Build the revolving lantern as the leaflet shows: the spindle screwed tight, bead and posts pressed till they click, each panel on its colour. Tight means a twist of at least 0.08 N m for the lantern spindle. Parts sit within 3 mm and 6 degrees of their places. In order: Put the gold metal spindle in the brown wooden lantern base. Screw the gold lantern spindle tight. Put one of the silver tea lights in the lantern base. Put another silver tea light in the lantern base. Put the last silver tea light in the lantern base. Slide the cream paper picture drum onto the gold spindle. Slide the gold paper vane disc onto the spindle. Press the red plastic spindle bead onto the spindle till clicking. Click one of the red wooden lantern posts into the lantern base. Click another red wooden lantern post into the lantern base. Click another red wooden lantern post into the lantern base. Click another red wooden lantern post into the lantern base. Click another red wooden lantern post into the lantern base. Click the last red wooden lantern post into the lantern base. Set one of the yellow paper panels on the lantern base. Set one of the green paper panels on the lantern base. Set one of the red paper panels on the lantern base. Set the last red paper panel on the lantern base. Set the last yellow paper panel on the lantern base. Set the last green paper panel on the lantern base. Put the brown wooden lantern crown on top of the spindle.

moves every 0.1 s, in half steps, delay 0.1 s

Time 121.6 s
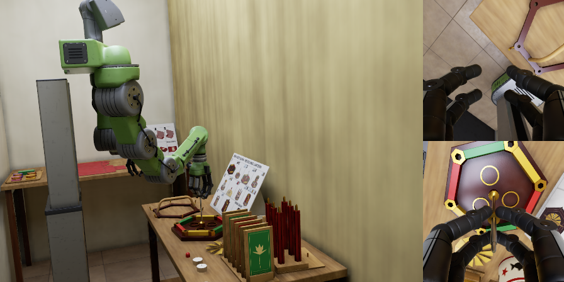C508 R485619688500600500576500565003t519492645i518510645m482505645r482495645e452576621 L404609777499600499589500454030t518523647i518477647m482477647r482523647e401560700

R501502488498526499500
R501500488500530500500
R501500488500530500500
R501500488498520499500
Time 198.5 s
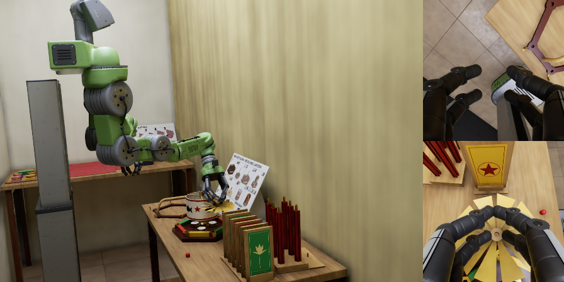C508 R502609652521581445406501465000t519494647i518506647m482518647r482490647e446552621 L395609781499600499589500453030t518523647i518477647m482477647r482523647e392560706

R473432564499472502500
R468440570500470500500
R463450574498468499500
R458466578498468499500e475490539 Le501498503
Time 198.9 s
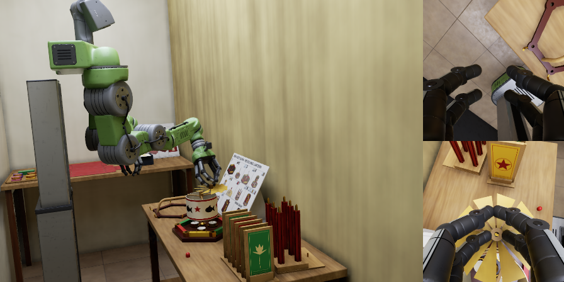C508 R495596667533581451416500445000t519494647i518506647m482518647r482490647e442544628 L395609781499600499589500453030t518523647i518477647m482477647r482523647e392560705

R456478577498468499500e475500539 Le501496503
R458490568498472499500
R467498555499476497500
R480510532499484497500
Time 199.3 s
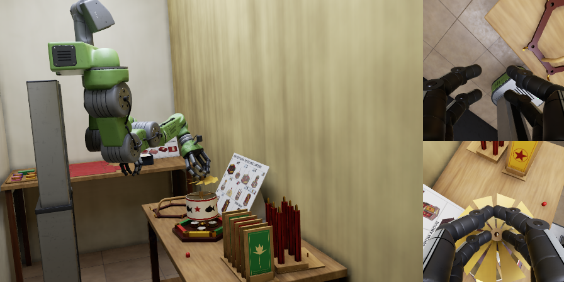C508 R487593682544579457430500429000t519494647i518506647m482518647r482490647e437545635 L395609781499600499589500453030t518523647i518477647m482477647r482523647e392560705

R492514511
R498512503502498501500
R498506503502498501500
R499504502
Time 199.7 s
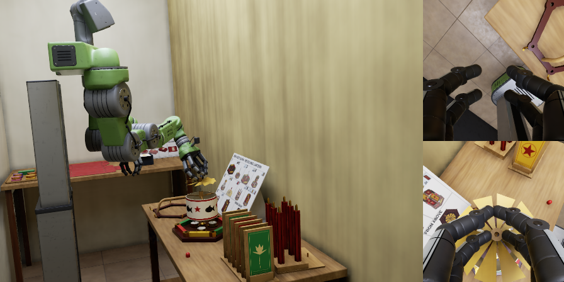C508 R486596685545579458432500426000t519494647i518506647m482518647r482490647e436546637 L395609781499600499589500453030t518523647i518477647m482477647r482523647e392560705

R500502500
hold
hold
R498500496
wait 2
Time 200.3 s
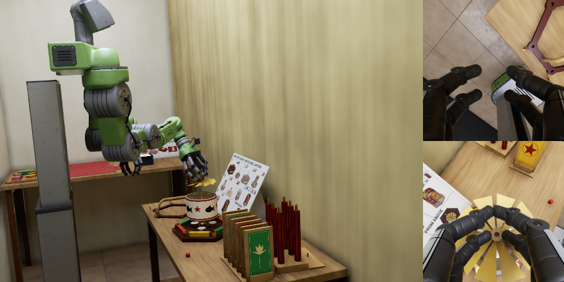C508 R486596685545579459432500426000t519494647i518506647m482518647r482490647e436546637 L395609781499600499589500453030t518523647i518477647m482477647r482523647e392560705

hold
R512496511
R526492525
R537488538
R541488543
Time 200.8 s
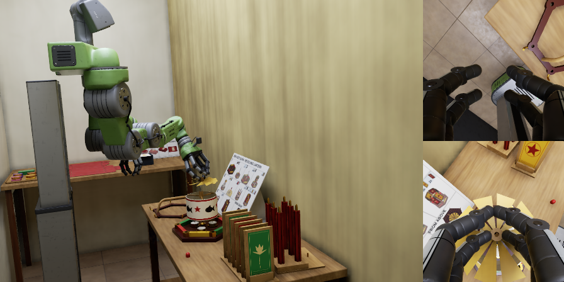C508 R490596689545579458432500426000t519494647i518506647m482518647r482490647e440544643 L395609781499600499589500453030t518523647i518477647m482477647r482523647e392560705

R542486544
R541486543
R531486536
R522488525
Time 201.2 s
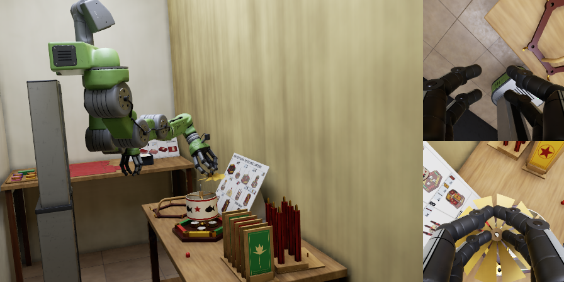C508 R499593699545579457432499427000t519494647i518506647m482518647r482490647e446536654 L395609781499600499589500453030t518523647i518477647m482477647r482523647e392560705

R514492515
R507494507
hold
hold
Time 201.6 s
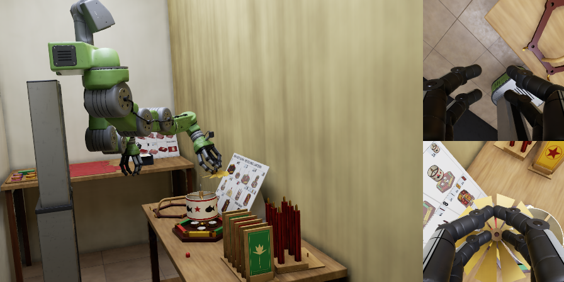C508 R502592702545579458432500427000t519494647i518506647m482518647r482490647e447533656 L395609781499600499589500453030t518523647i518477647m482477647r482523647e392560705

R498498496
hold
R496498495
R484502484
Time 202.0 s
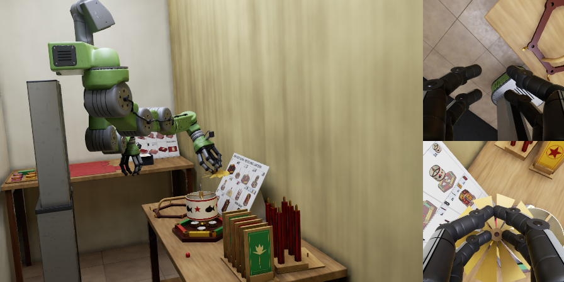C508 R502592702545579459432500426000t519494647i518506647m482518647r482490647e447533656 L395609781499600499589500453030t518523647i518477647m482477647r482523647e392560705

R472504471
R462506457e472548456
R457506450e470546452 Le500498503
R453510448
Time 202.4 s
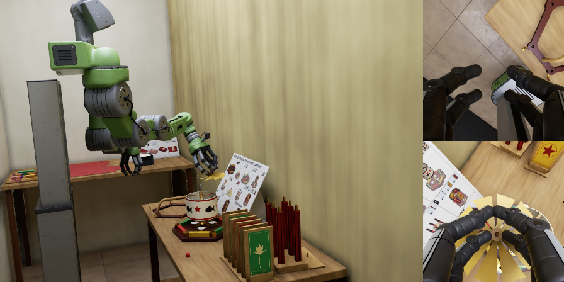C508 R495593695545579460433501426000t519494647i518506647m482518647r482490647e442542647 L395609781499600499589500453030t518523647i518477647m482477647r482523647e392559705

R457514450
R466512462
R475506473
R484502484
